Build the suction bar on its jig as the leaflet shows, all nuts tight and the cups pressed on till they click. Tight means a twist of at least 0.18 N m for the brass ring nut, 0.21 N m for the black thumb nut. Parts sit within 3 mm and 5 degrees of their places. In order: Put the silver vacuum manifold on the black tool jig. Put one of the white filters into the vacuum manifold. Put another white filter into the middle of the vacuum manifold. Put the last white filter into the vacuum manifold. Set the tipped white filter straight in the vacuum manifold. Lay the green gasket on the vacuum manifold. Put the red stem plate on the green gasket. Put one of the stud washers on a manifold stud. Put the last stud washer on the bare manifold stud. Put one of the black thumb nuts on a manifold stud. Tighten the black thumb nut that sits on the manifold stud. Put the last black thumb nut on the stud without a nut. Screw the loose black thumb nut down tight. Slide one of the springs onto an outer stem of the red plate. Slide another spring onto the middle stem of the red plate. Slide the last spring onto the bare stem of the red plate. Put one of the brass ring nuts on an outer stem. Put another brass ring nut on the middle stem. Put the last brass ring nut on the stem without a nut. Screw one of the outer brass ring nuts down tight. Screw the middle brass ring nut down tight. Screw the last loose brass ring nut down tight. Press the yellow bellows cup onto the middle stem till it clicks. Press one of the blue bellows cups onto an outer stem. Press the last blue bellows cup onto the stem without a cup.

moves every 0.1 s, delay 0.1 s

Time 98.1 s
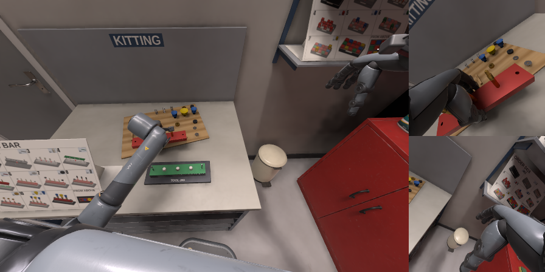C550 R590555336500600501517499598096t517487622i529606623m506607625r482607621e623526229 L448633358499600500521501402043t515485624i526425625m506425624r487458557e415616256 E510550

L532497456499506500500
L531499457499508499500t507457485r500499499
L529500459499509499500e496499476
L523501467499508500500e495498482
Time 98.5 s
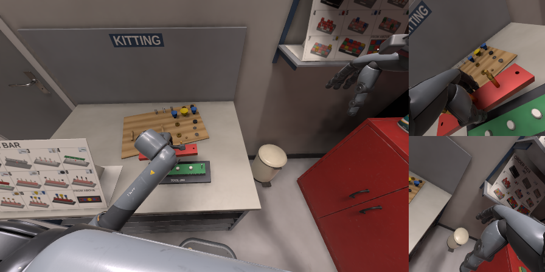C550 R590555336500600501517499598096t517487622i529606623m506607625r482607621e623526229 L460633341499600501512501401043t516485624i526425625m506425624r486458557e415617247 E510550

L516502477500506500500e496498488
L509501489
L503499497499501500500
hold
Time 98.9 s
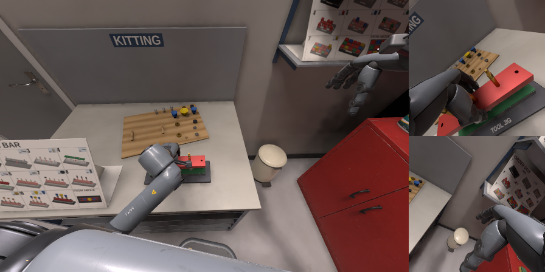C550 R590555336500600501517499598096t517487622i529606623m506607625r482607621e623526229 L467634331499600501503501400043t517485624i526425625m506425624r486457556e413616241 E510550

hold
hold
hold
hold
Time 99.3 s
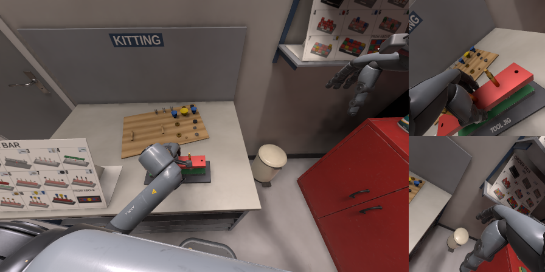C550 R590555336500600501517499598096t517487622i529606623m506607625r482607621e623526229 L467634331499600500503500400043t517485624i526425625m506425624r486457556e413616241 E510550

hold
L500503500500501499500
L499507500500501498500
L499506499
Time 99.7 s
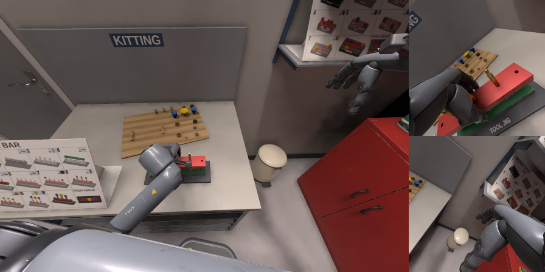C550 R590555336500600501517499598096t517487622i529606623m506607625r482607621e623526229 L467636331500600500502500400043t517485624i526425625m506425624r486457556e413616241 E510550

L500503499
L500503499
L500503499
hold
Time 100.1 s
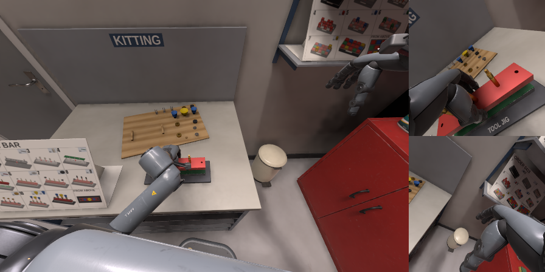C550 R590555336500600501517499598096t517487622i529606623m506607625r482607621e623526229 L467639331501600500502500400043t517485624i526425625m506425624r486457556e413615239 E510550

hold
hold
hold
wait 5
L500502499t504457486
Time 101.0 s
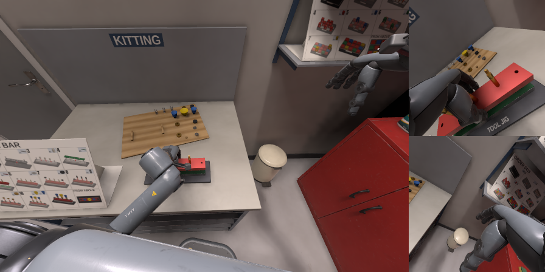C550 R590555336500600501517499598096t517487622i529606623m506607625r482607621e623526229 L467639331501600500502500400043t517485624i526425625m506425624r486457556e413615239 E510550

L500507499
L500506498
hold
L499499500
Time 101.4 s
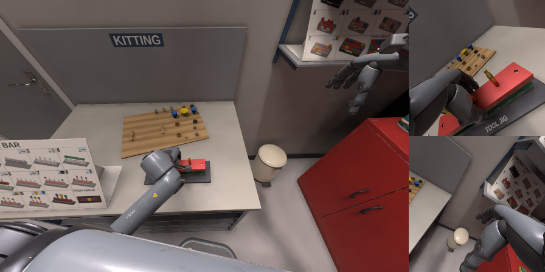C550 R590555336500600501517499598096t517487622i529606623m506607625r482607621e623526229 L467642331501600500502500400043t517485624i526425625m506425624r486457556e412615237 E510550

L500499501
L501499500500500500500
L502499497
L501499499
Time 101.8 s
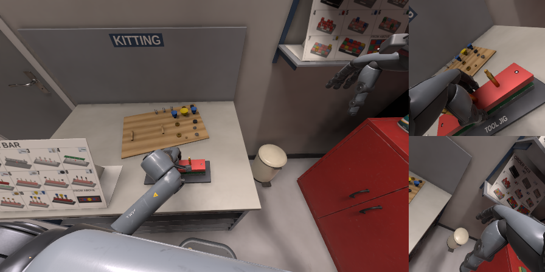C550 R590555336500600501517499598096t517487622i529606623m506607625r482607621e623526229 L467643331501600500502500400043t516485624i526425625m506425624r486457556e413615238 E510550

L501499502
L500498501
L499498498
hold
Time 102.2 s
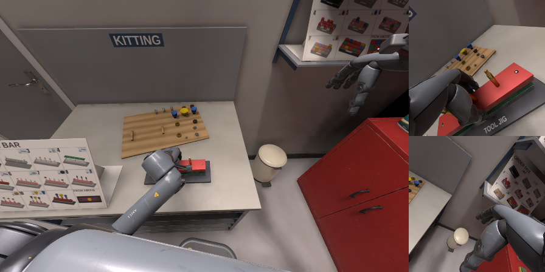C550 R590555336500600501517499598096t517487622i529606623m506607625r482607621e623526229 L467643331501600499502499400043t516485624i526425625m506425624r486457556e413615238 E510550

hold
hold
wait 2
L500500499
L500503499
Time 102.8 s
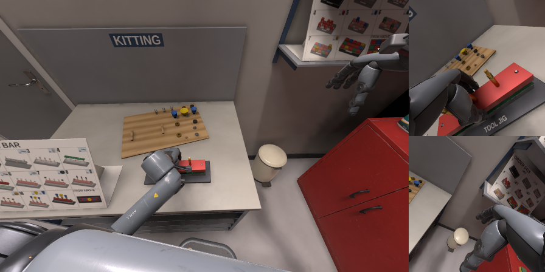C550 R590555336500600501517499598096t517487622i529606623m506607625r482607621e623526229 L467643331501600500502500400043t516485624i526425625m506425624r486457556e413615237 E510550

L500505499
L500505499
L500504500
L500502500
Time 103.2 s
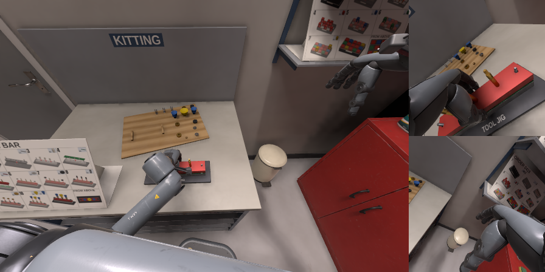C550 R590555336500600501517499598096t517487622i529606623m506607625r482607621e623526229 L467647331501600499502499400043t516485624i526425625m506425624r486457556e413615236 E510550

L500500499
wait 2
L500501499t502477496i499512498m500511497
Lt500499500i500501500m500501500
Lt500501500i500499500m500499500
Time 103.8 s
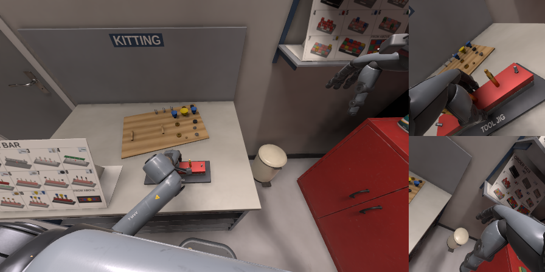C550 R590555336500600501517499598096t517487622i529606623m506607625r482607621e623526229 L467647331501600500502500400044t516485624i526425625m506425624r486457556e413615236 E510550

Lt500501500i500499500m500499500
Lt500501500i500498500m500498500
Lt500502500i500498500m500498500
Lt500507500i501492500m500492500r500502504
Lt501507500i501490500m500489500r500503506
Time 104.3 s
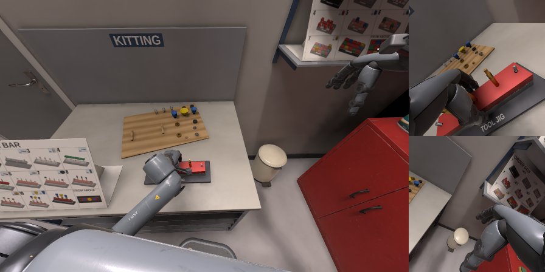C550 R590555336500600501517499598096t517487622i529606623m506607625r482607621e623526229 L467647331501600500502500400050t516488624i526421625m506421625r486457556e413615236 E510550

Lt501504500i501493500m500492500r500502507
Li500498500m500498500r500501506
Lt500499500r500500504
Lr500500503
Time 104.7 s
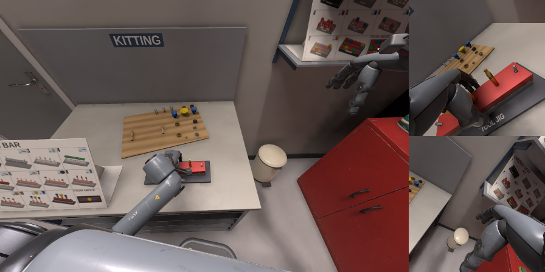C550 R590555336500600501517499598096t517487622i529606623m506607625r482607621e623526229 L467648331501600500502499400064t517494624i527413625m506413625r487460564e413615236 E510550

hold
hold
L500489500
L500478500
L500474500
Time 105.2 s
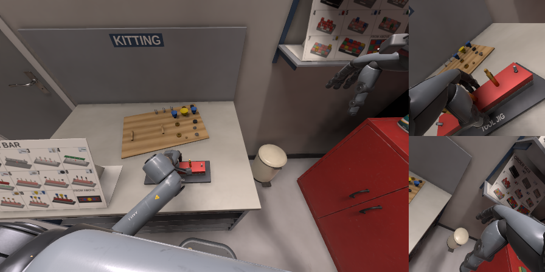C550 R590555336500600501517499598096t517487622i529606623m506607625r482607621e623526229 L467646331501600500502500400063t517493624i527413625m506413625r487460566e413615237 E510550

L500477500
L500486500
L500495500
hold
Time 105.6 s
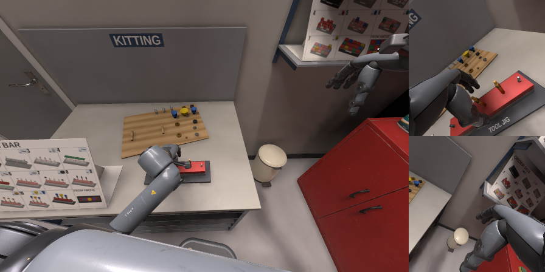C550 R590555336500600501517499598096t517487622i529606623m506607625r482607621e622526229 L467637331501600500502500400063t517493624i527413625m506413625r487460566e413616239 E510550

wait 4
L500501500
hold
hold
hold
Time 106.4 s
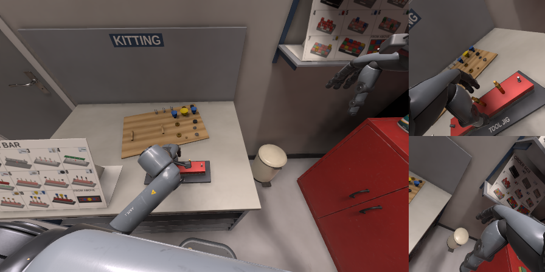C550 R590555336500600501517499598096t517487622i529606623m506607625r482607621e623526229 L467637331501600500502500400063t517493624i527413625m506413625r487460566e413616240 E510550

Lm500501500
Lt500504500i501495500m500512496
Lt500512500i501488500m500533480
Lt500517499i502484499m500539462
Lt500516498i501487498m500528460
hold
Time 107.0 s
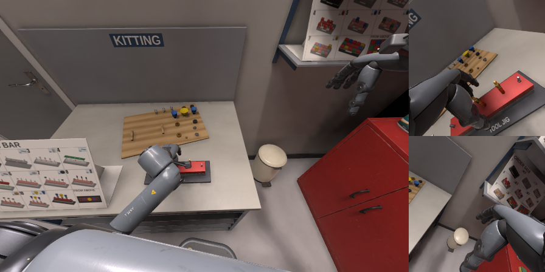C550 R590555336500600501517499598096t517487622i529606623m506607625r482607621e623526229 L467637331501600500502500400064t517504624i528402625m506445605r487460566e413616239 E510550

hold
Lm500501494
Lm500500495
L500493500
